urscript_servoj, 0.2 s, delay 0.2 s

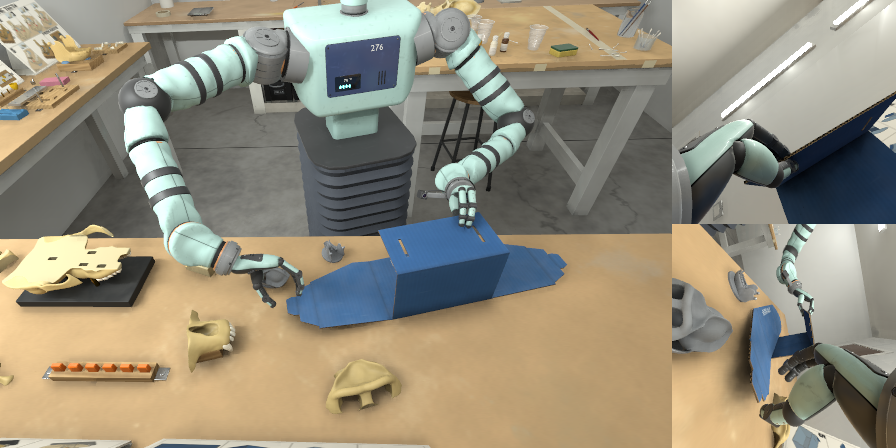R joints 72 75 -102 80 -1 48 16, 529 -304 66, 51 29 -81, -4 95 31, 43, tips 13 12 104, 18 68 105, 3 68 105. L joints 34 40 -61 107 -59 -58 139, 519 64 141, 86 -42 -30, -33 0 -94, 0, tips 16 -36 102, 16 -47 104, 4 -50 106. Torso joints 306. Base. Camera 993 -299 655, -72 16 -67, 26 96 -4
servoj([1.2565, 1.3070, -1.7775, 1.4033, -0.0110, 0.8463, 0.2730]) # right
rq_move(118) # right
set_thumb([0.013, 0.012, 0.104]) # right
set_index([0.018, 0.068, 0.105]) # right
set_middle([0.003, 0.068, 0.105]) # right
servoj([0.5986, 0.7042, -1.0585, 1.8617, -1.0330, -1.0162, 2.4178]) # left
rq_move(255) # left
set_thumb([0.016, -0.036, 0.102]) # left
set_index([0.016, -0.047, 0.104]) # left
set_middle([0.004, -0.050, 0.106]) # left
set_torso([0.306])
set_base([0.000, 0.000, 0.0000])

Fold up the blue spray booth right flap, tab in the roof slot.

servoj([1.1996, 1.2428, -1.7466, 1.3911, 0.0270, 0.7858, 0.2426]) # right
rq_move(116) # right
set_thumb([0.013, 0.011, 0.104]) # right
set_middle([0.003, 0.067, 0.105]) # right
servoj([0.5975, 0.7016, -1.0574, 1.8606, -1.0213, -1.0137, 2.4141]) # left
set_thumb([0.021, -0.060, 0.088]) # left
set_index([0.016, -0.035, 0.100]) # left
set_middle([0.004, -0.035, 0.098]) # left
set_base([0.000, 0.000, -0.0005])
